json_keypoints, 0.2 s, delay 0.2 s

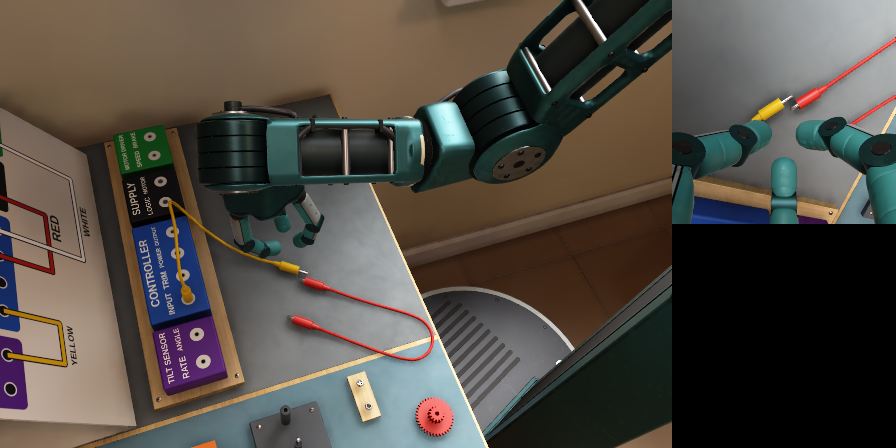R 294 299 93, -21 -13 -97, -85 51 12, 21, tips 0 -19 153, 16 9 153, -16 9 153. Base. Camera -5 544 757, 35 -39 -85, -68 -73 6
{"arm": {"points": [318.8, 314.1, 209.4, 311.1, 288.5, 90.6, 276.4, 309.1, 95.3], "thumb": [0.0, -18.7, 152.9], "index": [15.9, 9.2, 152.6], "middle": [-16.3, 9.4, 152.9]}, "base": [0.0, 0.0, 0.000]}

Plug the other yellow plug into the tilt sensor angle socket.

{"arm": {"points": [318.2, 314.0, 189.0, 310.4, 288.2, 70.3, 275.3, 309.1, 75.2], "thumb": [0.0, -18.0, 152.9], "index": [16.0, 9.7, 152.8], "middle": [-16.4, 9.9, 153.0]}, "base": [0.2, 0.0, 0.000]}
